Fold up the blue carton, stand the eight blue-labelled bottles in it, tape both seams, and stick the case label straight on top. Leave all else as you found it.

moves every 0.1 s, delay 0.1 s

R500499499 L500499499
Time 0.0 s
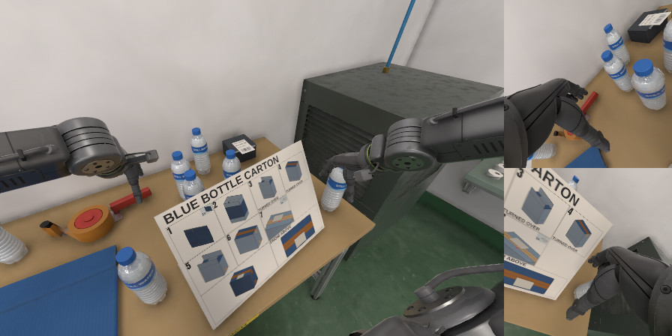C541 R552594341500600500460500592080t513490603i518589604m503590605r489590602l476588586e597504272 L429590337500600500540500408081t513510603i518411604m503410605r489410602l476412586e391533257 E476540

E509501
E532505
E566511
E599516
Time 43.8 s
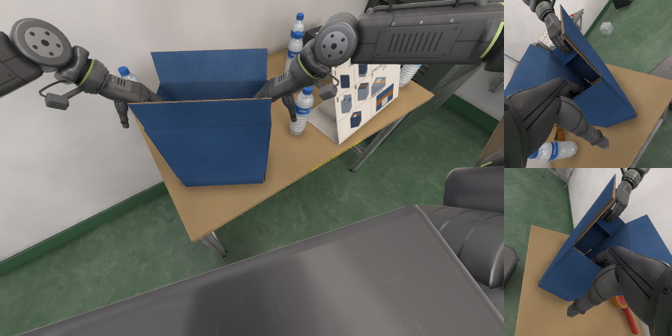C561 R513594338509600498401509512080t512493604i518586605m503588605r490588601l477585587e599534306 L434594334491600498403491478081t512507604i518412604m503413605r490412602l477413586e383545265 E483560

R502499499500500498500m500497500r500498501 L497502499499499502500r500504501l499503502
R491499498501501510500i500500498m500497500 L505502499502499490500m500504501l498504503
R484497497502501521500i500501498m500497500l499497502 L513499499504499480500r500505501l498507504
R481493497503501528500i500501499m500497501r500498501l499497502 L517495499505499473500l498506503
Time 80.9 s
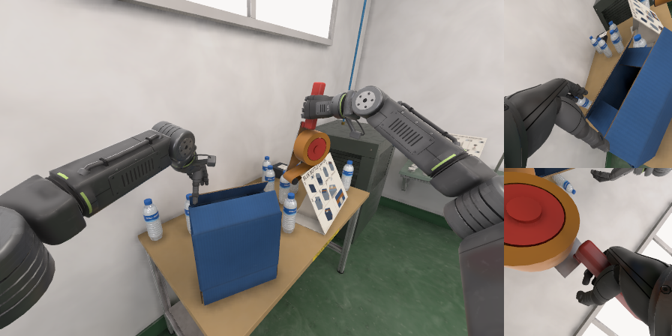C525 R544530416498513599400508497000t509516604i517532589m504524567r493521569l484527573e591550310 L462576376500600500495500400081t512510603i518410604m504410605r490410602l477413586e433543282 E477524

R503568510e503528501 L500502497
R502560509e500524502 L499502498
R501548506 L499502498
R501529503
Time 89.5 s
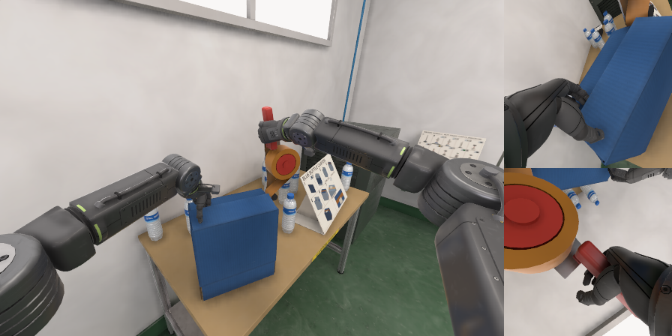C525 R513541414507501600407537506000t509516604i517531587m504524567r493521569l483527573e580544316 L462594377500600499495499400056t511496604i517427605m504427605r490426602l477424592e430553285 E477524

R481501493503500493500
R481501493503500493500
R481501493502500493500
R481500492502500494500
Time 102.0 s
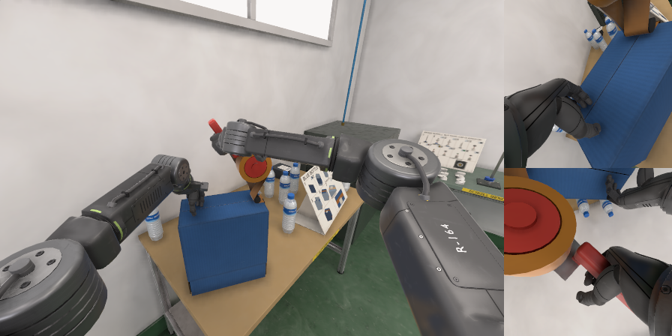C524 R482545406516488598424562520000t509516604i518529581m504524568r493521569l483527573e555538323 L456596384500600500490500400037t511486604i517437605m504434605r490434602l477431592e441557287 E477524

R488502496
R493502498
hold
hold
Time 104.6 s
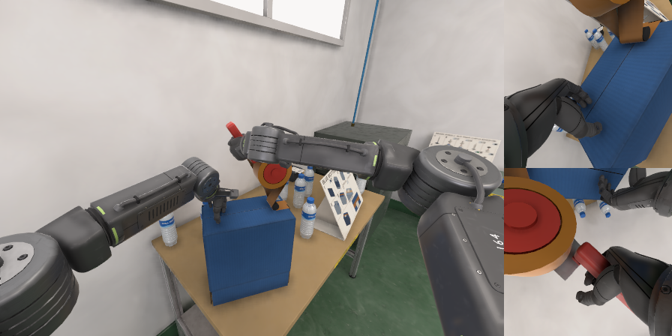C524 R496545396515488598424562520000t509516604i518529580m504524568r493521569l483527573e573539319 L475595375500600500490501400038t513485604i518435605m504434605r490434602l477431592e435554286 E477524

hold
hold
hold
R499501498500500500500 L500500500
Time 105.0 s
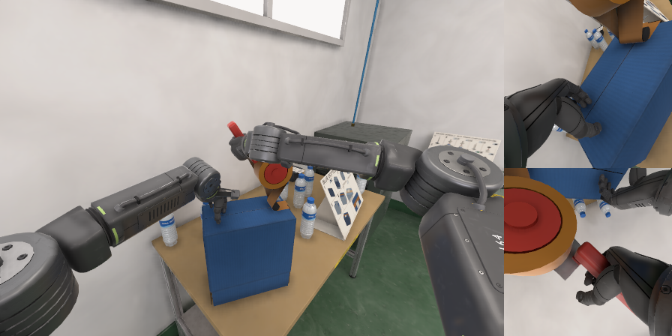C524 R497545396515488598424562520000t509516604i518529581m504524568r493521569l483527573e573539319 L475595374500600500490500400038t512485604i517435605m504434605r490434602l477431592e435554286 E477524

R500502497 L500499499
R500502497500500501500 L500493497
L500486494
L500481493t500501500i500499500m500499500
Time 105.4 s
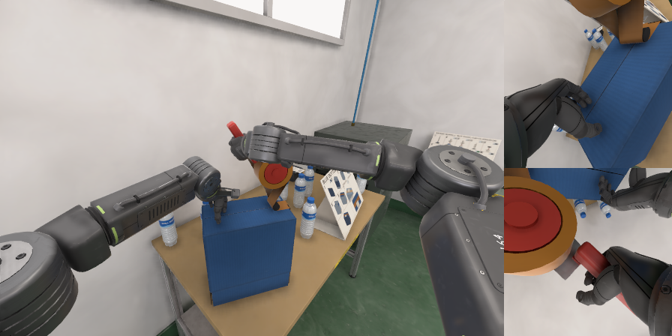C525 R497545395515488598425563520000t509516604i518529581m504524568r493521569l483527573e574539318 L476594374500600500490500400040t513487604i517434606m504434605r490434602l477431592e435553285 E477524

L501481493
L500487495
hold
hold
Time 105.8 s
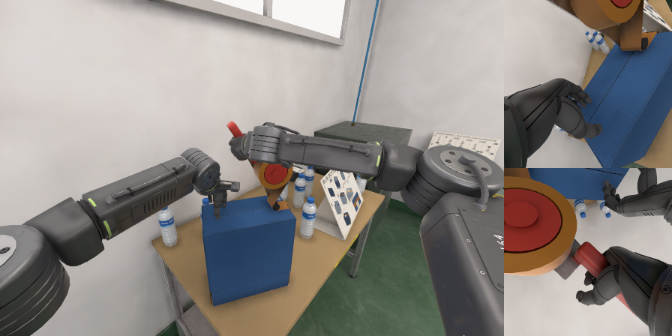C525 R497545395515488598425563520000t509516604i518529581m504524568r493521569l483527573e574539318 L476589372500600500490500400041t512487604i517434606m504433605r490434602l477431592e433550285 E477524

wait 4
L499499499
hold
hold
hold
L505498493509500502500t500495501i500505500m500505501r500505500l500504500
L512495487518501504500e476498494
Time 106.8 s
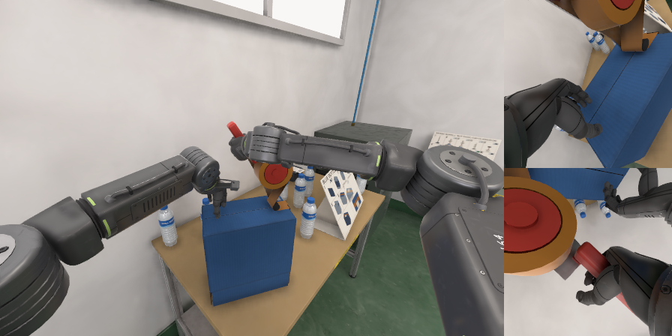C525 R497545395515488598425563520000t509516604i518529581m504524568r493521569l483527573e574539318 L476589372500600500490500400041t512487604i517434606m504433605r490434602l477431592e433550284 E477524

L518493479528502507500t500495500i500506500m500505500l500504500e469495491
L522493475533503508500t500495500i500506500m500506500r500504500l500504500e472498491
L525495477536503508500t500495500i500506500m500506500r500504500l500505500e482500494
L527498482538503508500t500496500i500506500m500506500r500504500l500505500
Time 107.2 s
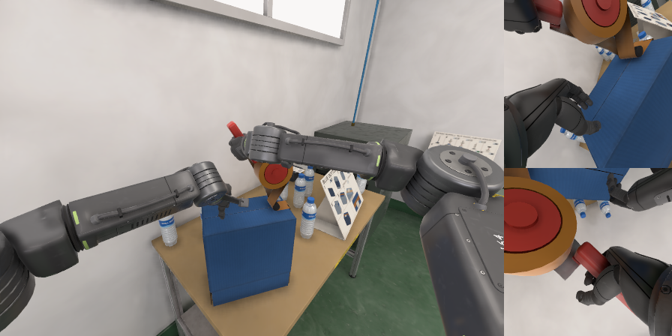C525 R497545395515488598425563520000t509516604i518529581m504524568r493521569l483527573e574539318 L480587368493596526488525404029t513482605i517441606m504440606r490439602l477436592e425548282 E477524

L526502491538502507500t500495500i500506500m500506500r500504500l500505500
L526507499537501507500t500495500i500506500m500506500r500504500l500505500e513535509
L521512503531500505500t500495500i500506500m500506500r500504500l500505500e515542509
Re499502501 L517517503524500504500t500495500i500506500m500506500r500504500l500505500e515547507
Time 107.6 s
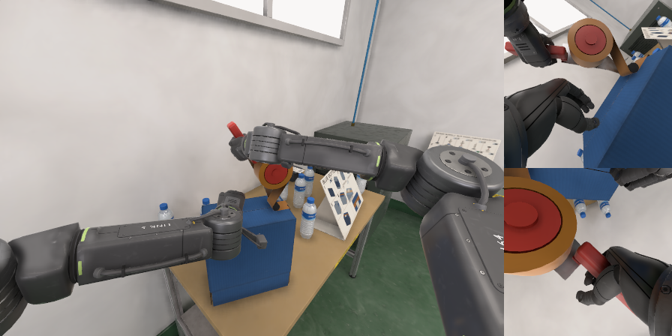C525 R497545395515487598425563520000t509516604i518529581m504524568r493521569l483527573e574539318 L488586366486576564482561423015t513476605i517448606m504448606r490444602l477443592e425553283 E477524

L509521502515499503500t500495500i500507500m500506500r500504500l500505500e509545503
R498502498 L504524500t500494499i500506499m500506499r500504500l500505500e505543500
R491502496 L500525500t500494500m500505499r500504500l500505500e503540498
R483502494 L499524499501500500500t500495500r500504500l500505500e500535496
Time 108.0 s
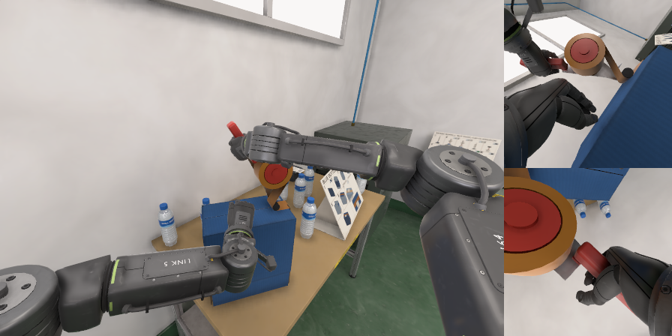C525 R497545395515488598425563520000t509516604i518529581m504524568r493521569l483527573e573539318 L492592367484560578480575437001t513469605i517456606m504455606r490449602l477449592e428567284 E477524

R476502491500501500500 L499518499t500495500r500504500l500506500e501525497
R473502491 Lt502495498i500507498m500503499r500506500l500504500
R472503492500500499500 Lt504486493i499516494m500509496
R471503493 Lt506477484i498523489m501513493
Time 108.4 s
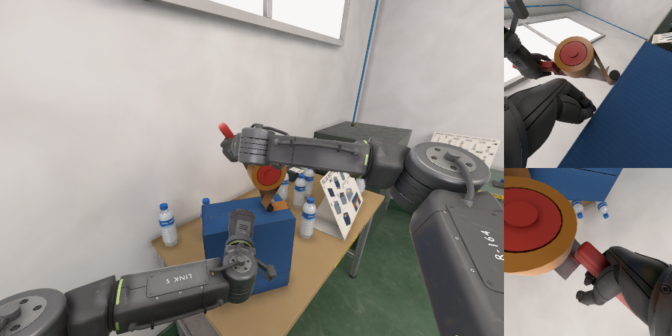C524 R491545393516487598426564520000t509516604i518529581m504524568r493521569l483527573e568538320 L493597367484559579480576439000t511457602i518454606m503454607r489455602l477456592e428576284 E477524

R471503493500500500500 Lt505481489i497520491m501513494r500505500l500504500
R470503492500500500500 L499506502t504487493i498517493m501511495
R470503491500500499500 Lt503492496i498513495m501508496
R470504491500500499500 Lt502499499i498510496m502504498
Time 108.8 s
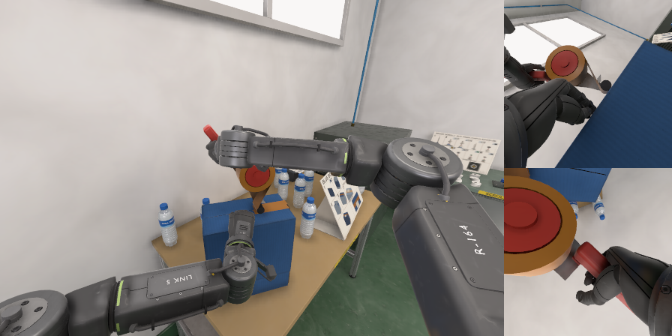C524 R481546391515486598427565520000t509516604i518529581m504524568r493521569l483527573e560537322 L493597367484559579480577439000t511455601i519455606m502458605r489460602l477459592e428576284 E477524

R469505491501500499500 Lt502503501i499508497m501503498
R468505491501500498500e471497502
R467506491501500497500e469497501
R468506491501500497500e469497500
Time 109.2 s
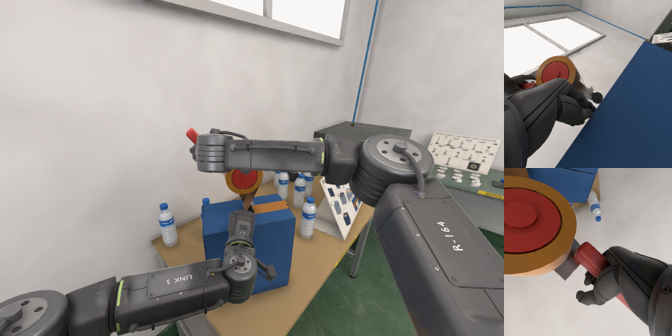C524 R471547388515485598430568521000t509516604i518529581m504524568r493521569l483527573e551536323 L493597368484559579480577439000t511456601i518456606m503457606r489462602l477460592e428576284 E477524

R468506490501500497500e469498499
R468506491501500498500
R468506491501500498500
R468506491501500498500
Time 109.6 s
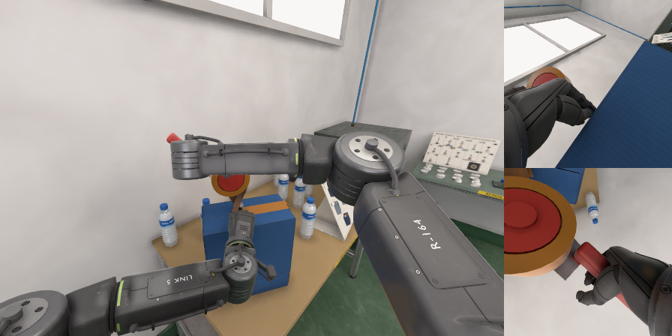C524 R461548385514482597434571522000t509516604i518529581m504524568r493521569l483527573e541535323 L493597368484559579480577439000t511456601i518456606m503457606r489462602l477460592e428576284 E477524

R468506491501500497500
R468506491501500497500
R468506491501500497500
R468506490501499497500
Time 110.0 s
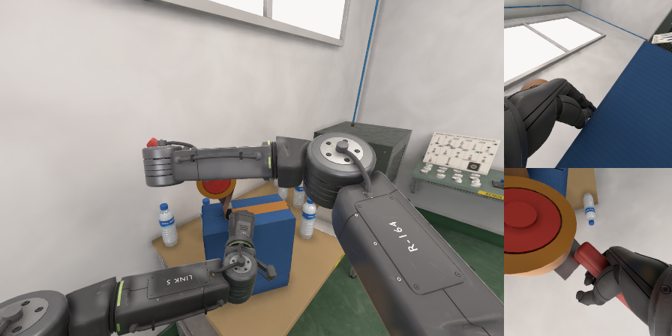C524 R451550383513480597438575524000t509516604i518529581m504524568r493521569l483527573e530535322 L493597368484559579480577439000t511456601i518456606m503457606r489462602l477460592e428576284 E477524

R468506490501499498500
R468505491501500498500
R468505491501500498500
R468505491501500497500
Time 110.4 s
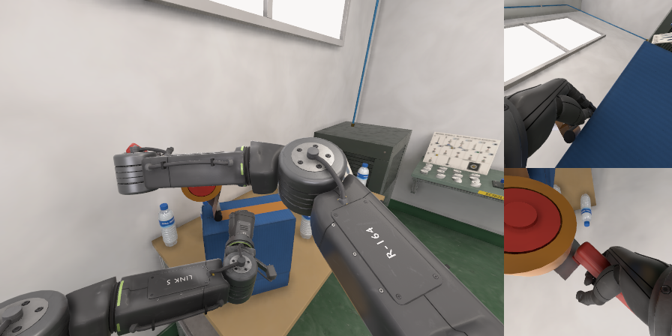C524 R440551380512478597442577524000t509516604i518529581m504524568r493521569l483527573e519537319 L493597368484559579480577439000t511456601i518456606m503457606r489462602l477460592e428576284 E477524

R468506490501499497500
R470505491501499497500e468514488
R476505493501500496500e475517490
R485506496501500496500e483515494
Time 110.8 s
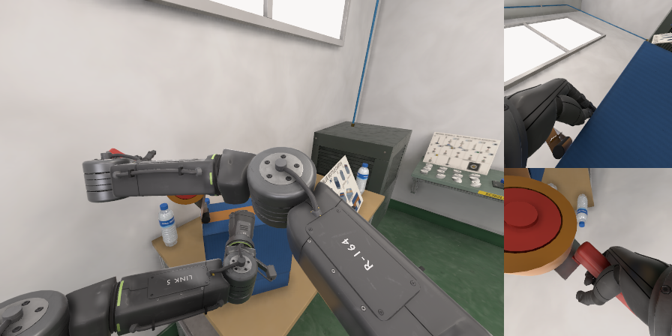C524 R430552377510476597446580526000t509516604i518529581m504524568r493521569l483527573e508539315 L493597368484559579480577439000t511456601i518456606m503457606r489462602l477460592e428576284 E477524

R497507499502500495500e494511500
R506506501502500494500t499503500e504507504
R509509502t498503500i500496496e506510507
R507512502t497504500e505511506
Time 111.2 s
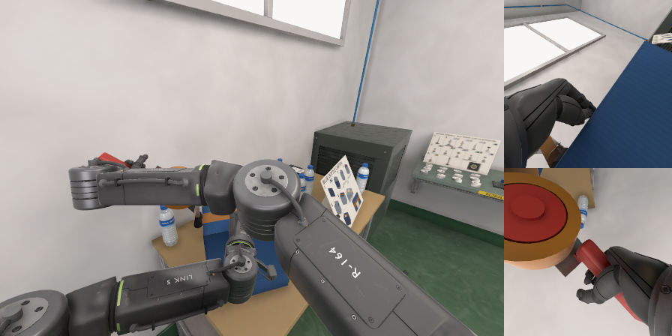C524 R427555375509474596450582527000t510519604i518531582m504524567r493521569l484527573e505543314 L493597367484559579480577439000t511456601i518455606m503457606r489462602l477460592e429576284 E477524

R504515501r500500498e503513505
R504515501t498504500m500501499l502498495e502511504
R504515501e502509503
R504515501e501506502
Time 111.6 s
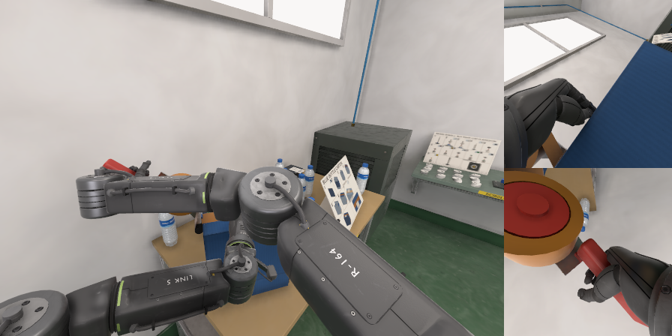C524 R428559376509474596450582527000t509521605i518531582m504525567r493521569l484527573e506547316 L493597367484559579480577439000t511456601i518455606m503457606r489462602l477460592e429576284 E477524

R504516501
R503516501
R503516501
R503513501500499498500
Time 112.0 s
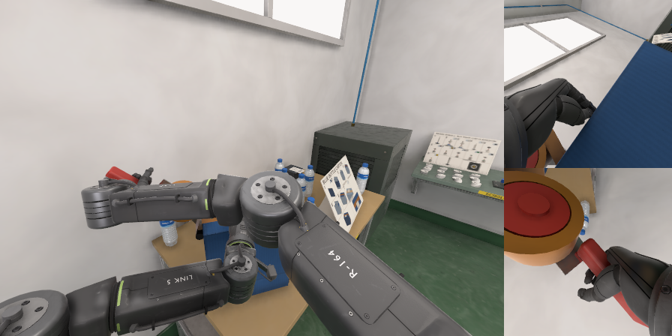C524 R429564376509474596450582527000t509521605i518532582m504525567r493521569l484527573e507549317 L493597367484559579480577439000t511456601i518455606m503457606r489462602l477460592e429576284 E477524

R503503501498499504500
R502489501496500511500 L499505500
R501478501495500517500 L500498496e497505498
R498471499495500519500 L502489492e496509497
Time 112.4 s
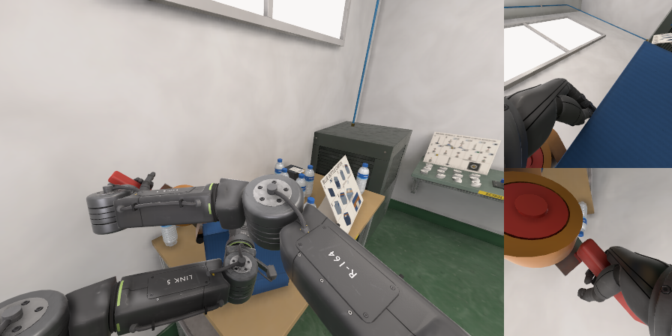C525 R429567376510476597445580526000t508521605i518531582m504525567r493521569l484527573e508551318 L493597367484559579480577439000t511456601i518455606m503457606r489462602l477460592e428576284 E477524

R495465498495500516500 L503479487e495508497
R492458495496500512500 L504471484r500499500
R490452493497500509500 L504470482t502498499r500496500l500496500
R489450493498499506500 L504474484t502496499
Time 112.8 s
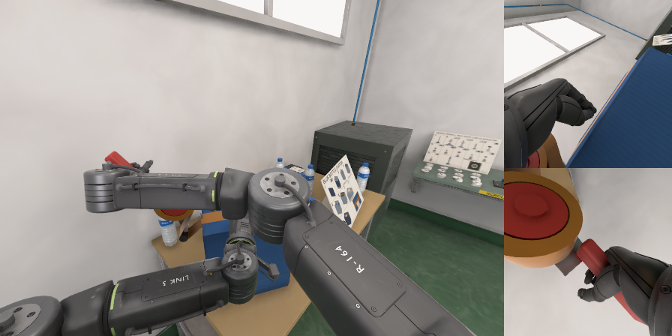C525 R428557375515484598430568522000t508521605i518531582m504525567r493521569l484527573e509547316 L494592363484560578480576438000t511459602i518458606m503458605r489461602l477460592e427578282 E477524

R489453495499499505500 L503483489t503495498i499507497m501503498
R490460496499499503500 L501491495t503494498i499508497
R494473497499500502500 Lt503493497
R497485497 Lt503496499i500506498m500503499
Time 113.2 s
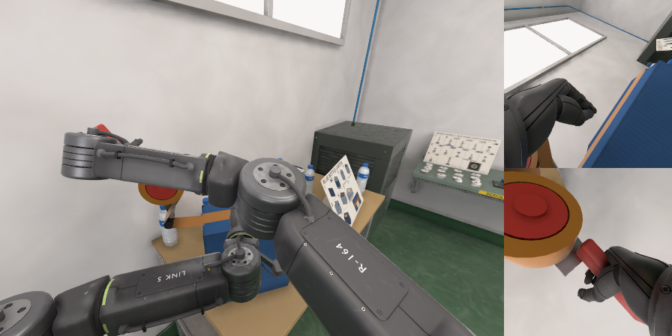C525 R424541375515487598425563520000t508521605i518531582m504525567r493521569l484527573e505542313 L495585360484560578480576438000t511459602i517458605m504458605r489458602l477456592e426576283 E477524

Lt501503501i501501500m500501500
hold
Lt500503500
Lm499500500
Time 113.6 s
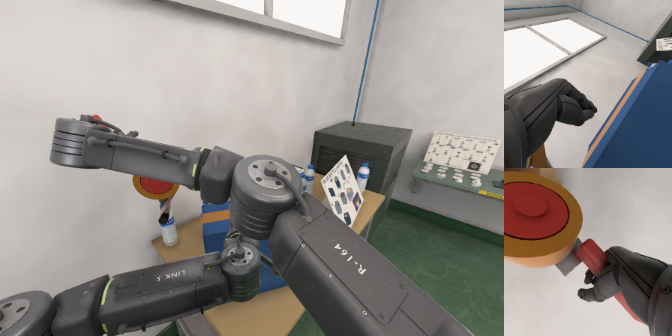C525 R423538374516488598425563520000t508521605i518531582m504525567r493521569l484527573e503540311 L495585360484560578480576438000t512460602i519457606m503459605r489458602l477456592e426576282 E477524

hold
Li500501499
R503499498 L502499498
Lt500503500
hold
L501499499i501499500
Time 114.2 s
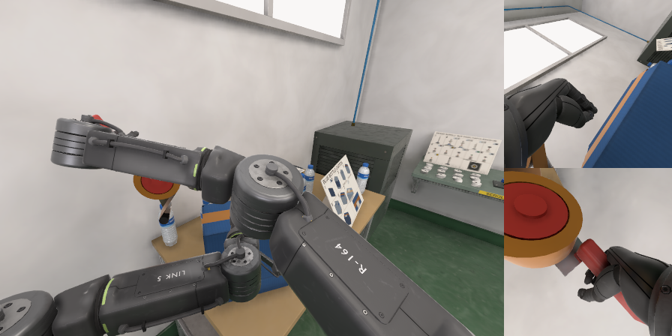C525 R423538374516488598425563520000t508521605i518531582m504525567r493521569l484527573e504540311 L495585360484560578480576438000t511461601i519459605m502459605r489458602l477456592e427576283 E477524

Lt500502500
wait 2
R512488500503500499500 L487498499498499499500t499502501
R524477502505499499500 L472496499494499498500
R538466505508499498500 L452493498490498497500e460490486
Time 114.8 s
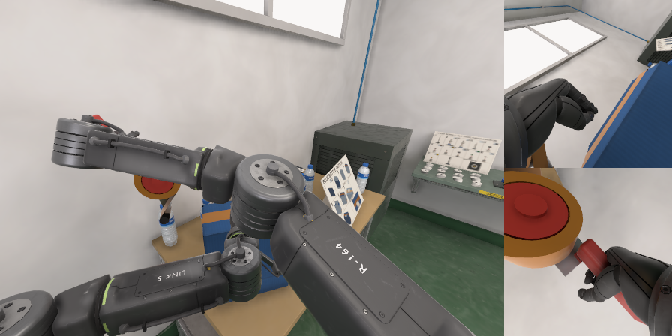C525 R424538374515487598425563520000t508521605i518531582m504525567r493521569l484527573e504540312 L494585360484560578480576438000t511463601i519460605m502459605r489458602l477456592e426576282 E477524

R546461505508499498500e546482516 L439491495487498496500e450486481
R548463505508499498500e546483514 L429490491486497496500t500501500m501500500e445483474
R545470503506499498500e543486511 L424490486485497495500e443483468
R540477502504500498500e538491508 L423490482485497495500e445483464
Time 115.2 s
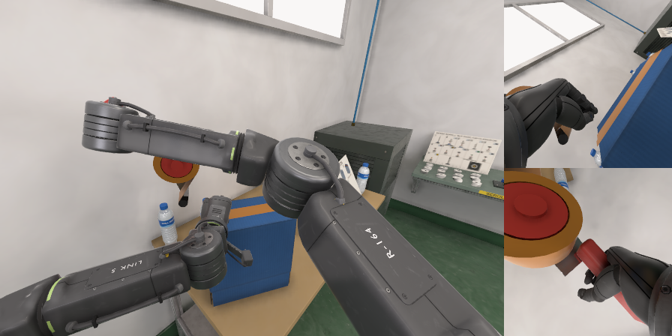C525 R437526376514478597425561524000t508521605i518531582m504525567r493521569l484527573e518535317 L476583359484570569485568428000t510463601i519460605m503458606r489458602l477456592e411572277 E477524

R537483501503500498500e534494507 L422490480484497495500m500501499e448483459
R535487500502501498500e533496505 L423490477484497496500e452482456
R535490499 L424490474484497496500e456482454
R536491499 L426489470484497495500
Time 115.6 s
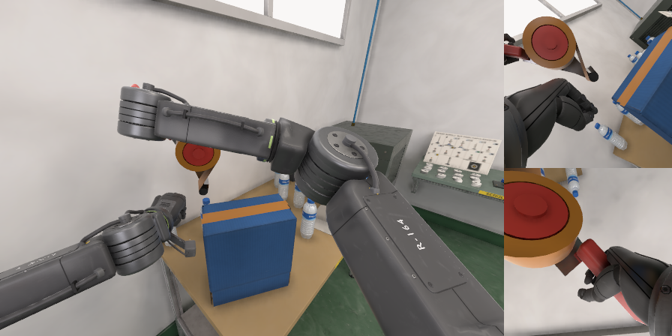C525 R449520377513474596426561527000t508521605i518531581m504525567r493521569l484527573e531532319 L451581353486582556490555417000t511463601i519460605m503459605r489458602l477456592e394567264 E477524

R536493498500501498500 L427489466484497495500
R537495497e533496500 L429490462484497495500
R537498497499501499500e534492497 L432490458484497495500
R538499496498501499500e535490495 L434490455484497495500
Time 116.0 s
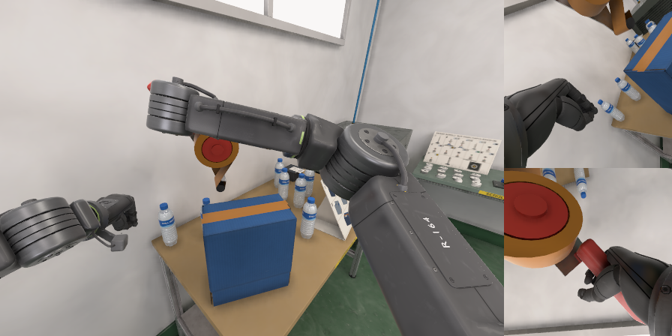C525 R461518376513473595427562528000t508521605i518531582m504525567r493521569l484527573e542531320 L426578342490591540496540408000t511463601i519460605m503459605r489458602l477456592e381562247 E477524

R539502495497501499500e537488492 L436490452484497495500
R542505493496502500500e539493492 L438491450483497495500
R546508491495502501500e543494490 L440491448483498495500
R553514487493501501500e550499488 L445491447483498496500
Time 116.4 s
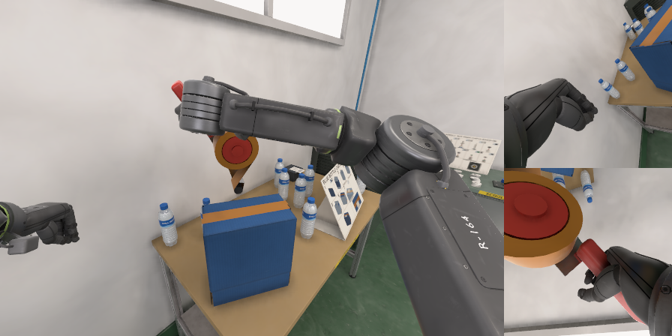C525 R473519375514475596427563527000t508521605i518531582m504525567r493521569l484527573e555528318 L405575327494597523501523403000t511463601i519460605m503459605r489458602l477456592e374558230 E477524

R557519485491501502500e554504486 L452491449484498496500
R554520484491501502500 L463493455487498497500
R545517486492501502500 L474495465490498497500e499495480
R529511491 L484497478493499498500
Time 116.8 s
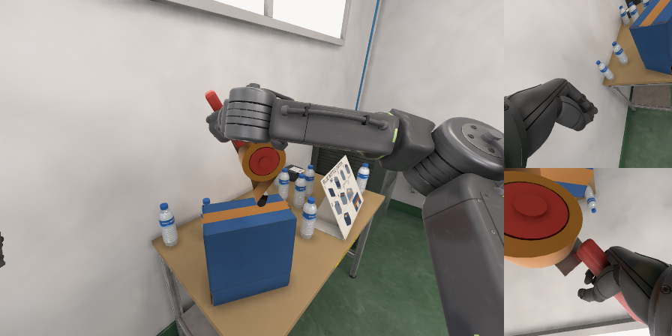C525 R491525371515483597425563523000t508521605i518531582m504525567r493521569l484527573e572529314 L388573311499600506504506400000t511463601i519460605m503459605r489458602l477456592e372557216 E477524

R514505495 L492498489
R505501498
hold
hold
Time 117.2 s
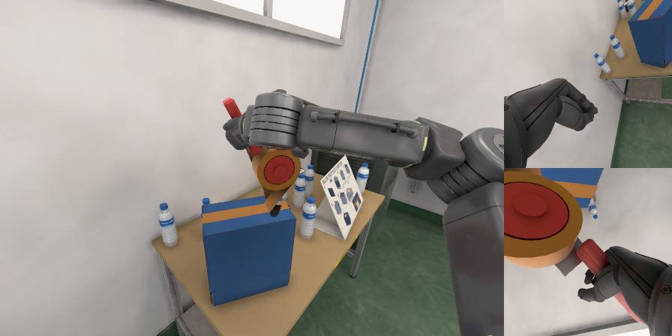C525 R497528369515487598425563520000t508521605i518531582m504525567r493521569l484527573e578531312 L384572305501600500505500400000t511463601i519460605m503459605r489458602l477456592e371556213 E477524

hold
R507498509495498502500 L509501511503500502500
R514497520491497504500 L518503524507501502500
R520497531487495507500 L530506539510502503500
